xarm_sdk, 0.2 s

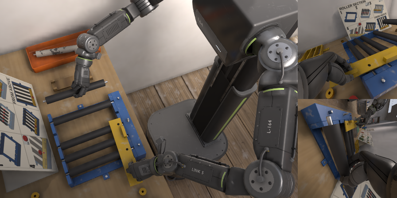R 573 -156 904, 63 -1 -77, 1 100 0, 24, tips 13 21 104, 20 58 105, 5 58 105, -8 34 48, -18 34 43. L 467 209 884, 0 -41 -91, -100 0 0, 8, tips 13 -28 104, 20 -47 106, 6 -49 105, -8 -36 47, -19 -35 42. Base. Camera 601 460 1905, -25 -41 -88, -91 41 7
right.set_servo_cartesian([573.1, -155.9, 904.1, -179.9, 39.2, 179.4])
right.set_gripper_position(252)
right.move_thumb(13.0, 21.1, 104.2)
right.move_index(20.1, 57.5, 105.3)
right.move_middle(5.0, 57.5, 104.8)
right.move_ring(-8.2, 34.4, 47.7)
right.move_little(-18.0, 33.9, 43.2)
left.set_servo_cartesian([466.8, 208.7, 883.9, 179.8, -24.1, -89.8])
left.set_gripper_position(80)
left.move_thumb(12.7, -27.9, 104.4)
left.move_index(20.2, -47.1, 105.8)
left.move_middle(5.7, -49.0, 105.5)
left.move_ring(-8.4, -35.7, 46.9)
left.move_little(-18.8, -35.2, 42.4)
base.move(0.0, 0.0, 0.0)

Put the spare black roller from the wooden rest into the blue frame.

right.set_servo_cartesian([575.9, -89.8, 905.4, -180.1, 39.4, 179.3])
right.set_gripper_position(96)
right.move_thumb(14.6, 40.7, 98.2)
right.move_index(18.6, 47.8, 102.9)
right.move_middle(4.4, 48.3, 101.8)
right.move_ring(-9.0, 35.1, 46.9)
right.move_little(-17.9, 34.7, 43.2)
left.set_servo_cartesian([466.4, 209.0, 884.1, 179.7, -24.1, -89.8])
left.set_gripper_position(0)
left.move_thumb(14.8, -41.1, 100.3)
left.move_index(17.2, -36.5, 101.6)
left.move_middle(5.1, -45.6, 103.7)
left.move_ring(-8.5, -35.8, 46.9)
left.move_little(-17.8, -34.4, 43.0)
base.move(-0.1, 0.0, 0.0)
